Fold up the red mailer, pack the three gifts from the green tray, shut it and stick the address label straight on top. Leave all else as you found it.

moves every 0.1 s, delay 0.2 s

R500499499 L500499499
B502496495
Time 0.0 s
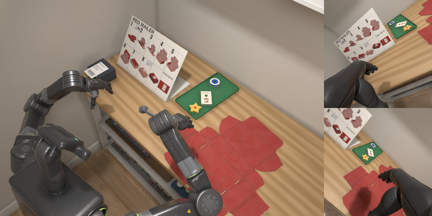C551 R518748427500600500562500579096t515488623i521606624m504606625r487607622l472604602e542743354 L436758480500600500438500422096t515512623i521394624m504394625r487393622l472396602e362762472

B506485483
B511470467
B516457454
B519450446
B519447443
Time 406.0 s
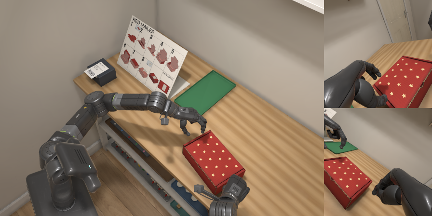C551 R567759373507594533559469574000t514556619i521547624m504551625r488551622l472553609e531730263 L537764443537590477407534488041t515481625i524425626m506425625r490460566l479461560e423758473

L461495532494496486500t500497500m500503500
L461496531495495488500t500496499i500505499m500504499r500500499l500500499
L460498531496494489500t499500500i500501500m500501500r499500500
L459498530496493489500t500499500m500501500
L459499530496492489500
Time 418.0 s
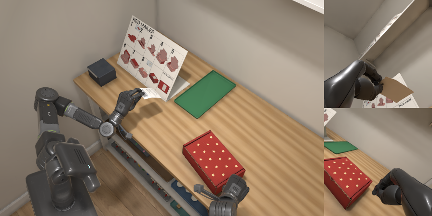C551 R567759374507594533559469574000t514556619i521547624m504551625r488551622l472553609e532730263 L482757485560521578484598486000t515458623i524447625m506446625r490457556l478458551e378752472

L533498469500501500500
L532498467500501500500e546521499
L531499466500502500500
L532501466
L532501467500502500500
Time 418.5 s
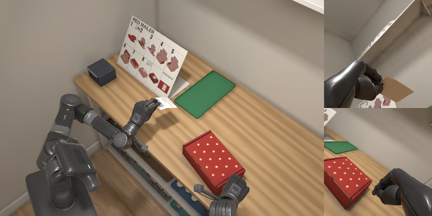C551 R567759374507594533560469574000t514556619i521547624m504551625r488551622l472553609e531730263 L500757469561520576484598487000t515458623i524447625m506446625r490457556l478458551e401765473

L531501467e546516487
L530501467
L531501466500501500500
L532501466500502500500e542509479
L531501467500502500500
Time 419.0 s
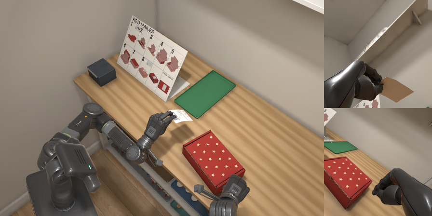C551 R567759373507594533560469574000t514556619i521547624m504551625r488551622l472553609e532730263 L519758450563520575484598487000t515458623i524448625m506446625r490457556l478458551e430776465

L530500467500502500500
L530501467
L529504467500502500500e535504473
L528507467
L527510467
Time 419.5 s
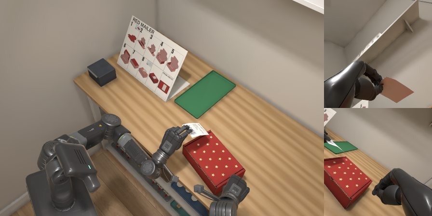C551 R567759373507594533560469574000t514556619i521547624m504551625r488551622l472553609e531730263 L536759432565520573484598488000t515458623i524448625m506446625r490457556l478458551e449779452

L526511468
L522509472500501499500e522503473
L517507478
L509503488500501500500
hold
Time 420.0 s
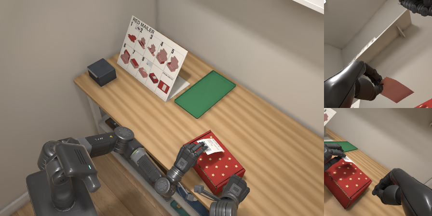C551 R568759373507594533560469574000t514556619i521547624m504551625r488551622l472553609e531730263 L549764416566520573484598488000t515458623i524448625m506446625r490457556l478458551e461782437

hold
hold
hold
L499499500
hold
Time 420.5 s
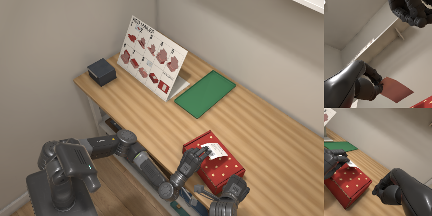C551 R568759373507594533559469574000t514556619i521547624m504551625r488551622l472553609e531730263 L551765414566520572483598488000t515458623i524448625m506446625r490457556l478458551e462782436

L498500501
hold
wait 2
R500500508499500500500 L501500501499500500500
R501502517497500501500 L503502501499499500500
R502505526496500501500 L504505502499499501500
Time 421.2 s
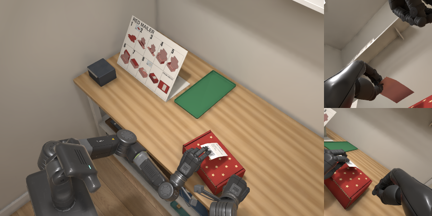C551 R568759373507594533560469574000t514556619i521547624m504551625r488551622l472553609e531730263 L551765414566520572483598488000t515458623i524448625m506446625r490457556l478458551e462782436

R503506531496500501500 L504507503499499501500
R503507532495500501500 L503507503499499501500
R503507532495500501500 L502506502499500501500
R503507532495499501500 L501506501
R504507532495499501500e504495539 L500505501
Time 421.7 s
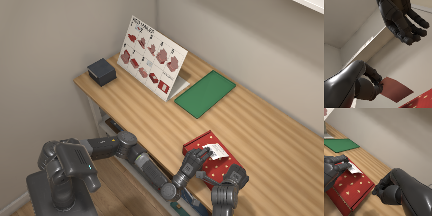C551 R570762387505597526560477577000t514556619i521547624m504551625r488551622l472553609e537728281 L553769415565522573482597486000t515458623i524448625m506446625r490457556l478458551e462783434

R504506533495500501500 L498505500
R503505532496500501500 L496505499
R500509531496500501500 L495507498
R497510531496501501500 L496505498
R494512530496501501500 L496504498
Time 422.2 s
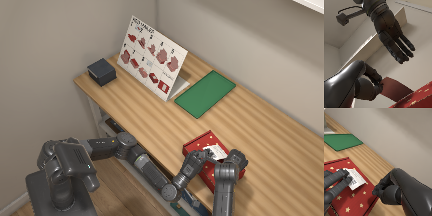C551 R572767403501598517560485579000t514556619i521547624m504551625r488551622l472553609e538727301 L553772415565523572481597486000t515458623i524448625m506446625r490457556l478458551e461784433

R493512529496501500500 L496504498
R492513529496500500500 L496504498t501490496i499506498e501501501
R492512528497500501500e492503534 L497503499
R494511524498501501500 L498502499
R495506519498501500500 L498501499
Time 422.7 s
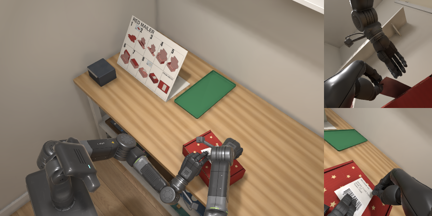C551 R570774419499600510561493579000t514556619i521547624m504551625r488551622l472553609e536729319 L552775414565523572482597486000t515458623i524448626m506446625r490457556l478458551e461786433

R496504510 L498500499
hold
hold
hold
hold
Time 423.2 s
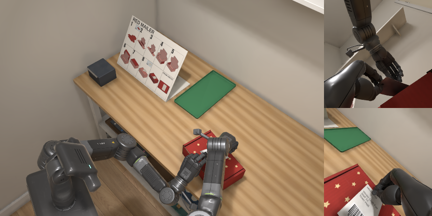C551 R568777425499600507561495579000t514556619i521547624m504551625r488551622l472553609e534730326 L551776414565523572482597486000t515458623i524448626m506446625r490457556l478458551e461786433

hold
R500498499
hold
hold
hold
R499504500
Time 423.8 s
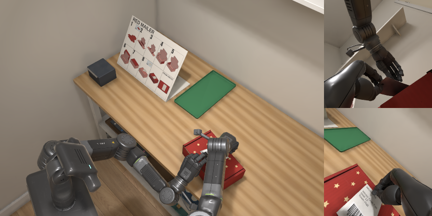C551 R569777425499600507561495579000t514556619i521547624m504551625r488551622l472553609e534730326 L552776414565523572482597486000t515458623i524448626m506446625r490457556l478458551e461786433

R499509500500500499500
R499511500 L500500500
R499508500 L500501501
R499506500 L499502501
R498505500 L499502501
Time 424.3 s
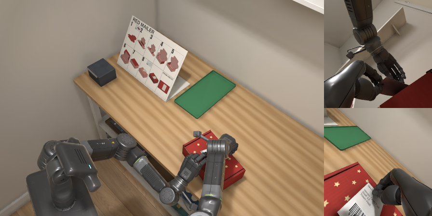C551 R569781425499600507561494579000t514556619i521547624m504551625r488551622l472553609e534732326 L552777414565523572482597486000t515458623i524448626m506446625r490457556l478458551e461786433

R499504500
R499503499 L500500500500501500500
R499503499 L500500500
R499504499
hold
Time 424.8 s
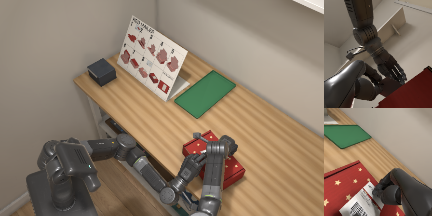C551 R569783425500600508561494579000t514556619i521547624m504551624r488551622l472553609e534733326 L552777414566523572482597486000t515458623i524448626m506446625r490457556l478458551e460786433

hold
L499499500t501495498i499503499m500503499
L498499500t500501500i500501500m500501500
L496498498i500499500m500499500
L493498496t500501500i500498500m500498500
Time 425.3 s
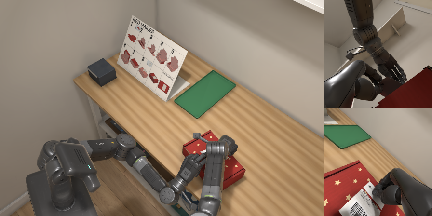C551 R569783426500600508561494579000t514556619i521547624m504550624r488551622l472553609e534733326 L552778414566523572481597486000t515458623i524448626m507446625r490457556l478458551e460786433

L489497493t500501500i500497500m500497500
Rm501493497 L485496491t499501499i500496500m500496500
L481495489t498503499i500493500m500496500r500502504l501502502
L478494489t498502499m500496500l500501503
L477493493t498502499i500496500r500502507l501502506e489511502
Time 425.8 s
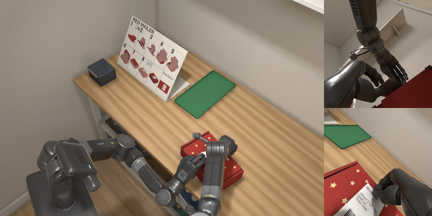C551 R568783426500600508561494579000t514556619i521547624m504550623r488551622l472553609e534733326 L547777412566523572481597486007t516466625i524444626m507443625r490457556l478458551e459788434

L477491500t499503500
L473489504l500500503e480513507
L469486507r500500502l500500502e474518506
L468485512t500501501r500500502l500500502e471517509
L469484518t501501501r500500502
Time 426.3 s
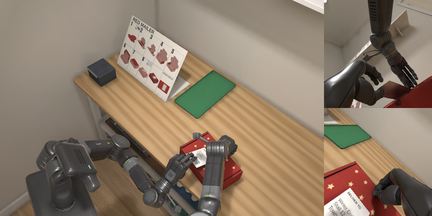C551 R569783426500600508561494579000t513556619i521547624m503550624r488551622l472553609e534733326 L533773411566524572481597485014t514468624i524440626m507440625r490459564l479460558e450795437

L471484520
L471485519t501499500
L475487516
L481489513
L490494507
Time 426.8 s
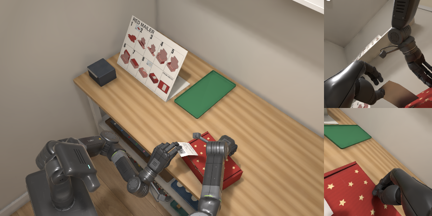C551 R569783426500600508561494579000t513556619i521547624m503550624r488551622l472553609e534733326 L519766420566523572481597486015t515469625i524440626m507440625r490459565l479460559e439796444

Lt501499500
hold
L500499499
Lt500499500
hold
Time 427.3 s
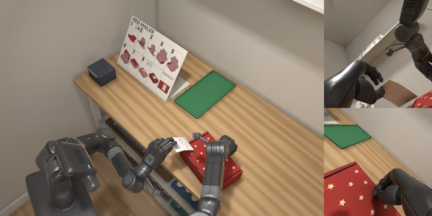C551 R569783426500600508561494579000t513556619i521547624m503550624r488551622l472553609e534733326 L516764423566523572481597486013t516468624i524440626m507440625r490459565l479460559e435795448

hold
L500499499
Lt499500500
hold
hold
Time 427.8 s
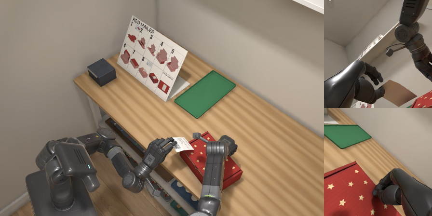C551 R569783426500600508561494579000t513556619i521547624m503550624r488551622l472553609e534733326 L516764423566523572481597486013t515467624i524440626m507440625r490459565l479460559e435795448

hold
hold
R499494499500499500500 L506496497t500501500
R499485498500498500500 L513494495
R500479498500495499500 L520495494e518495493
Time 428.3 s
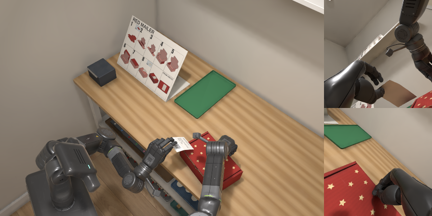C551 R569783426500600507561494579000t513556619i521547624m503550624r488551622l472553609e534733326 L516764422566523572481597486013t515467624i524440626m507440625r490459565l479460559e435795448

R500479497499491499500 L523498493
R500481497498488499500 L525500492
R500483497498488500500 L526501492
R500488497498488500500 L526501493
R500492497498488499500 L526501493
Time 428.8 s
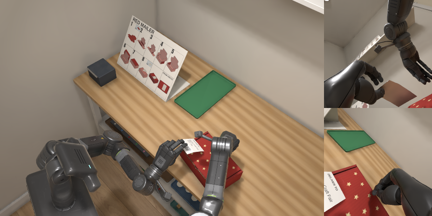C551 R569774425500600505549495587000t513556619i521547624m503551624r488551622l472553609e534731325 L528763419565523572481597486014t515468624i524440626m507440625r490459565l479460559e444794443

R500496497498488499500 L527501493
R500498497498488500500 L527501493e518494488
R500498497498488500500 L526502493
R500498498499488499500 L526503493
R499498498499490499500 L522503495t501499499
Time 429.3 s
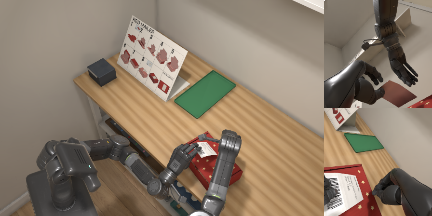C551 R570771423500600501527499596000t513556619i521547624m503551624r488551622l472553609e533732328 L543764415565523572482597486014t515468624i524440626m507440625r490459565l479460559e454792435

R499499498499493500500 L516502496
R499499499499496500500 L508501498
L502499499
hold
Lt500500501
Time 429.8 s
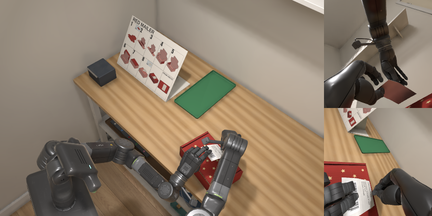C551 R570771422500600500516500599000t513556619i521547624m503551624r488551622l472553609e533733330 L551766414566523572481597486013t516467624i524440626m507440625r490459565l479460559e458791431

Lt500501501
hold
hold
hold
L498500500t499500500
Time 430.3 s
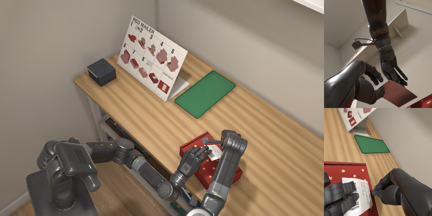C551 R570771422500600500516500599000t513556619i521547624m503551624r488551622l472553609e533733330 L551765414566523572481597486013t515468624i524440626m507440625r490459565l479460559e458791431

hold
L499499500
hold
hold
hold
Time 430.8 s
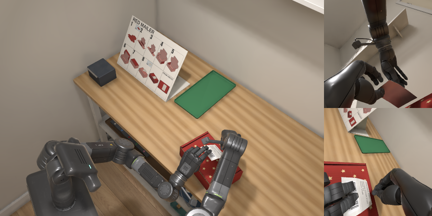C551 R570771423500600500516500599000t513556619i521547624m503551624r488551622l472553609e533733330 L551766414566523572481597486013t515468624i524440626m507440625r490459565l479460559e458791431

hold
L498501499
L498504499499501500500t501500500
L498505500498501501500
L498503500498500503500
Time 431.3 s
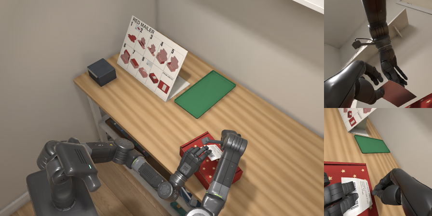C551 R570771422500600500516500599000t513556619i521547624m503551624r488551622l472553609e533733330 L551767414566523571481597485013t515468624i524440626m507440625r490459565l479460559e458791431

R498500499499499500500 L498503499497500505500t500499500
R496501499499498500500 L497504498496500506500
R495502499498497500500 L496505498496500507500e500500500
R495502499498496500500 L496505498496500507500
R494503499497496500500 L497505499495500507500
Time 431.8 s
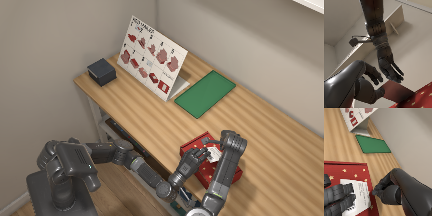C551 R569772422500600498514502599000t513556619i521547624m503551624r488551622l472553609e532733331 L550770413564533570473594480013t515467624i524440626m507440625r490459565l479460559e457792430

R494503498497496500500 L498506499495500507500
R494503498497496500500 L499507499496500506500
R494503498497496500500 L499507500496500506500t500501500
R493504499498496500500 L499507500496500506500
R493505499498496500500 L499506500497500505500
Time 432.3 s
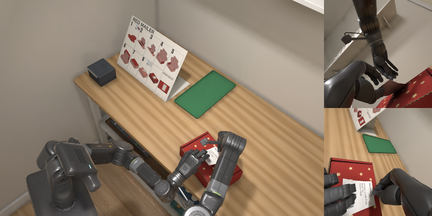C551 R567774422500600494507506600000t513556619i521547624m503551624r488551622l472553609e532734332 L549774413559545567463589474013t515467624i524440626m507440625r490459565l479460559e457793429

R493506498497496500500e498499503 L500505500497500504500
R492507497497496500500 L500504500
R491507496497496500500 L500502500499500501500
R491508496497496500500
R493507497498496500500 L499500499
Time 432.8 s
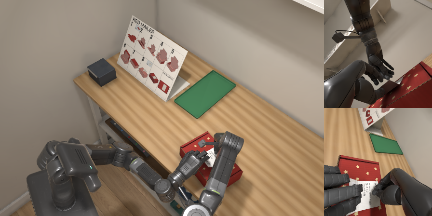C551 R563777421501599489500511599000t513556619i521547624m503551624r488551622l472553609e531734333 L549777413556552564456585469014t515468624i524440626m507440625r490459565l479460559e457794428

R494505498499497500500 L499500499500500501500
R496502499
R498500499 Lt500499500
hold
hold
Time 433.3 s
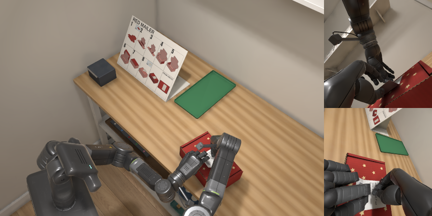C551 R561780420501599487495514599000t513556619i521547624m503551624r488551622l472553609e532735332 L549778413555553564455584469014t515468624i524440626m507440625r490459565l479460559e457794428

R499501499
R499504499
R499505499
R499504500
R499503500
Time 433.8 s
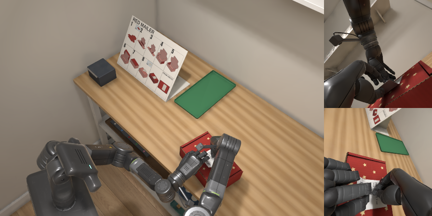C551 R561782420501599487495513599000t513556619i521547624m503551624r488551622l472553609e532736332 L549778413555553564455584469013t515467624i524440626m507440625r490459565l479460559e457794428

R499503499499500500500
R499503499 Lt500500499
R499504499
R499505499
hold
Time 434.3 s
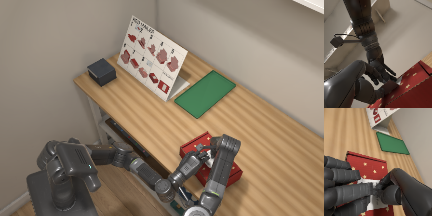C551 R561783420501599486495514599000t513556619i521547624m503550624r488551622l472553609e532737333 L549778413555553564455584469014t515469625i524440626m507440625r490459565l479460559e457794428

R499506499
Lt500498500
Lt500497500
hold
hold
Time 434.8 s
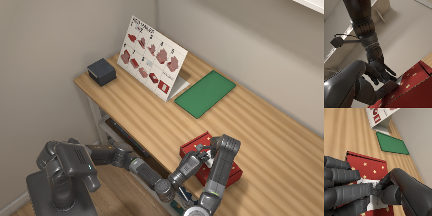C551 R561783420501599486495514599000t513556619i521546624m503550624r488551622l472553609e532737333 L549778413555553564455584469014t515468624i524440626m507440625r490459565l479460559e457794428

hold
Lt499499500
hold
hold
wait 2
R499507499
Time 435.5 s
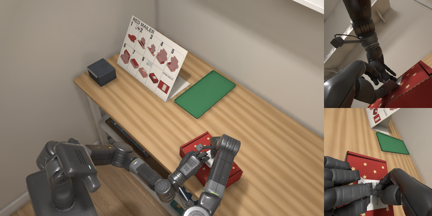C551 R561783420501599486495514599000t513556619i521546624m503550624r488551622l472553609e532737333 L549778413555553564455584469013t515467625i524440626m507440625r490459565l479460559e457794428

L498499500
R499508499 L498500500
R499509498 L498501500
L498501499t499499499
L498501499t499500499
hold
L498499500
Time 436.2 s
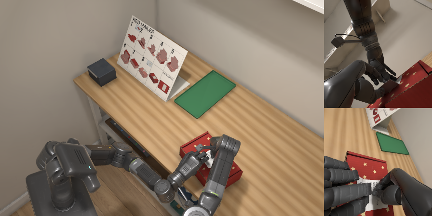C551 R561783420501599487495513599000t513556619i521546623m503550624r488551622l472553609e532737333 L549778412555553564455584469012t515467624i524440626m507440625r490459565l479460559e457795428

hold
Lt500499501
hold
hold
hold
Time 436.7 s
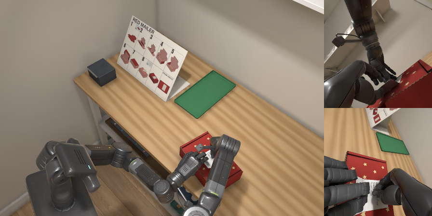C551 R561783420501599487495513599000t513556619i521546623m503550624r488551622l472553609e532737333 L548778412555553564455584469012t514467624i524440626m507440625r490459565l479460559e456795428

hold
L499499499
L499499498
L498499498
L498499498
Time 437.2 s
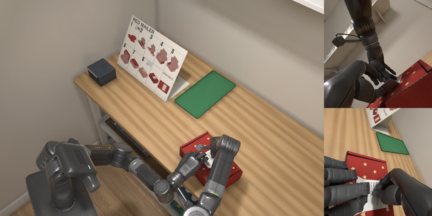C551 R561783420501599487495513599000t513556619i521546623m503550624r488551622l472553609e532737333 L548778412555553564455584469012t514466625i524440626m507440625r490459565l479460559e456795428

L498499498
L498499498
L498499498e501497500
hold
hold
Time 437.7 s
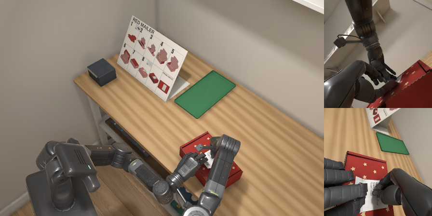C551 R561783420501599487495513599000t513556619i521546623m503550624r488551622l472553609e532737333 L547778411555553564455584469012t514466625i524440626m507440625r490459565l479460559e456795428

hold
hold
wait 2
L499499499
L498499499
L497499498
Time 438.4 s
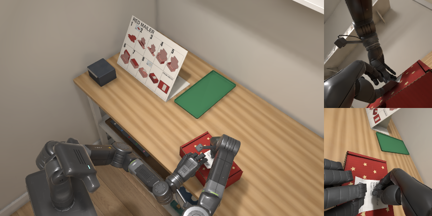C551 R561783420501599487495513599000t513556619i521546623m503550624r488551622l472553609e532737333 L547778411555553564455584469012t514466625i524440626m507440625r490459565l479460559e457795428

L496500498
L497500498
L497499498
L496499498
L495499497
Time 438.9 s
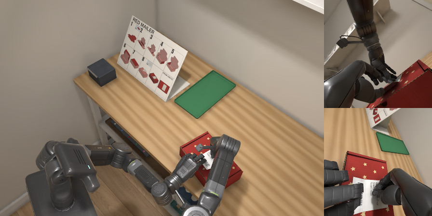C551 R561783420501599487495513599000t513556619i521546623m503550624r488551622l472553609e532737333 L546778410555553564455584469012t514466625i524440626m507440625r490459565l479460559e456795428

L495498498
L495497497
L495497497
L494497496
L494496496
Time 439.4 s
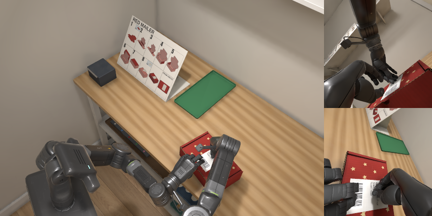C551 R561783420501599487495513599000t513556619i521546623m503550624r488551622l472553609e532737333 L543778409555553564455584469012t514466625i524440626m507440625r490459565l479460559e456796428

L495496496
L497497497
hold
L499499500
hold
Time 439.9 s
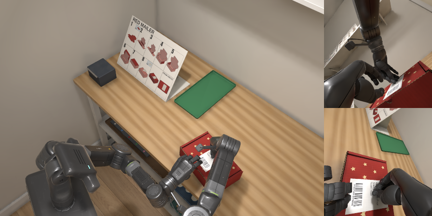C551 R561783420501599487495513599000t513556619i521546623m503550624r488551622l472553609e532737333 L541776407555553564455584469012t514466625i524440626m507440625r490459565l479460559e456796427

hold
R499505498 L495497500t501506500i500495500m500495501
R499500498 L489493499t501511500i500490500m500489501
R499496499 L484490498t500516500i500485500m500485500
R500492499501500500500 L481487498t500518500i500483500m500483500
R503490502504499500500 L479487501t500515500i500485500m500486500e497497507
R507491504508498500500 L480487504
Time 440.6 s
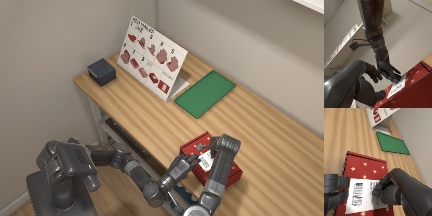C551 R561783420501599486495514599000t513556619i521547624m503551624r488551622l472553609e532736333 L537774407555553564455584469036t515478625i524428626m507427625r490459565l479460559e455797428

R508497506509498501500 L481488507
R509502505509498501500 L481489510
R505505503506498500500 L481489511
R501507500 L481489511e490504506
R498506500 L481488511e488509501
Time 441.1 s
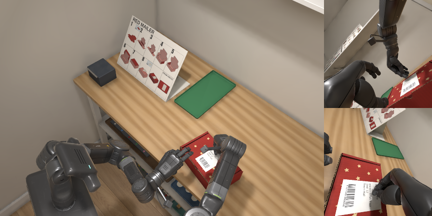C551 R565780422500600498492502600000t513556619i521547624m503551624r488551622l472553609e532738332 L528768409555553564455584469060t515491625i524416626m507416626r490459565l479460559e452796432

R498506499 L481489510e486512498
R499505499 L481489510e486513496
R499506499 L482489510e487513495
R499507499 L482489511e487512495
R499508498 L481488511
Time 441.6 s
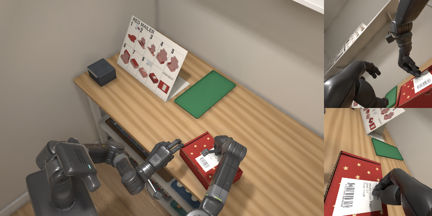C551 R565783423501600500491500600000t513556619i521547624m503550624r488551622l472553609e532740332 L518762415555553564455584469060t515491625i524416626m507416626r490459565l479460559e446800433

L481489511
R499508498499500501500 L482489511
L485491509
L488492506
L494495503
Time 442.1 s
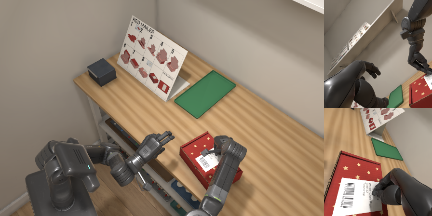C551 R565783423501600501491499600000t513556619i521546624m503550624r488551622l472553609e532741332 L508756422555553564455584469060t515491625i524416626m507416626r490459565l479460559e440802435

hold
L500499500
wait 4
L500499499
hold
hold
hold
